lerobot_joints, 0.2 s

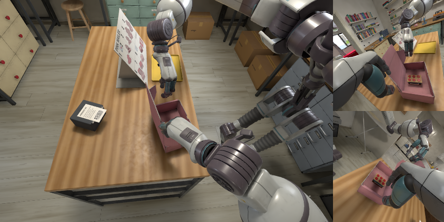R joints 120 67 -103 118 -65 49 123, 597 -196 991, 15 6 -99, -5 100 5, 38, tips 21 29 154, 30 87 155, 6 87 155. L joints 72 48 -37 119 83 -68 0, 637 85 1063, -2 -28 -96, -54 81 -22, 38, tips 21 -29 153, 30 -87 155, 6 -88 154. Torso joints 459. Base. Camera 774 295 1574, -21 -52 -83, -96 29 6
{"right_j1.pos": 120.2, "right_j2.pos": 67.0, "right_j3.pos": -102.8, "right_j4.pos": 117.6, "right_j5.pos": -65.3, "right_j6.pos": 48.8, "right_j7.pos": 123.2, "right_grip.pos": 32, "right_thumb_x.pos": 21.4, "right_thumb_y.pos": 29.0, "right_thumb_z.pos": 153.6, "right_index_x.pos": 29.6, "right_index_y.pos": 87.2, "right_index_z.pos": 154.8, "right_middle_x.pos": 5.7, "right_middle_y.pos": 87.3, "right_middle_z.pos": 154.6, "left_j1.pos": 72.5, "left_j2.pos": 47.6, "left_j3.pos": -37.5, "left_j4.pos": 118.7, "left_j5.pos": 82.8, "left_j6.pos": -67.9, "left_j7.pos": 0.3, "left_grip.pos": 32, "left_thumb_x.pos": 21.1, "left_thumb_y.pos": -29.0, "left_thumb_z.pos": 153.1, "left_index_x.pos": 29.6, "left_index_y.pos": -87.0, "left_index_z.pos": 154.6, "left_middle_x.pos": 5.9, "left_middle_y.pos": -87.5, "left_middle_z.pos": 154.4, "t1.pos": 458.5, "forward.pos": 0.0, "left.pos": 0.0, "turn_left.pos": 0.0}

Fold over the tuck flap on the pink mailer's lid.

{"right_j1.pos": 119.3, "right_j2.pos": 67.0, "right_j3.pos": -102.8, "right_j4.pos": 117.5, "right_j5.pos": -63.3, "right_j6.pos": 49.9, "right_j7.pos": 122.6, "right_grip.pos": 32, "right_thumb_x.pos": 21.6, "right_thumb_y.pos": 28.9, "right_thumb_z.pos": 153.5, "right_index_x.pos": 29.6, "right_index_y.pos": 87.4, "right_index_z.pos": 154.9, "right_middle_x.pos": 5.6, "right_middle_y.pos": 87.1, "right_middle_z.pos": 154.1, "left_j1.pos": 70.7, "left_j2.pos": 48.7, "left_j3.pos": -35.3, "left_j4.pos": 118.7, "left_j5.pos": 83.0, "left_j6.pos": -65.9, "left_j7.pos": 8.3, "left_grip.pos": 32, "left_thumb_x.pos": 21.1, "left_thumb_y.pos": -28.9, "left_thumb_z.pos": 153.1, "left_index_x.pos": 29.6, "left_index_y.pos": -87.2, "left_index_z.pos": 154.6, "left_middle_x.pos": 5.8, "left_middle_y.pos": -86.9, "left_middle_z.pos": 154.4, "t1.pos": 458.6, "forward.pos": 0.0, "left.pos": 0.0, "turn_left.pos": 0.0}
